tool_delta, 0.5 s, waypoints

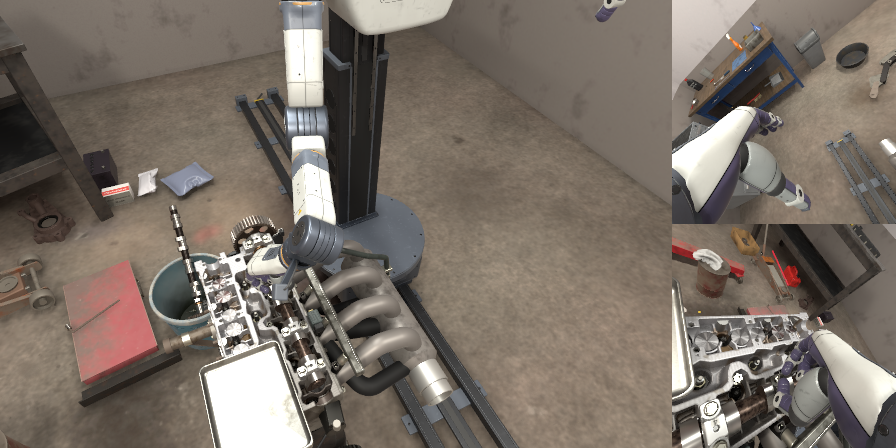R -138 731 481, 0 100 -1, -92 0 39, 0, tips 17 35 106, 19 55 108, 6 44 64, -10 42 57, -22 42 51. L 365 216 507, 0 100 0, -44 0 90, 96, tips 15 12 123, 21 -106 124, 4 -106 125, -13 -107 122, -28 -104 102. Base. Camera 1474, -1 74 68, 100 1 0

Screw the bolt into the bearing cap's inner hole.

R501499502500499501500t500499500i500501500m500500500r500500500l500499501 L501500501500500500500 B499500500
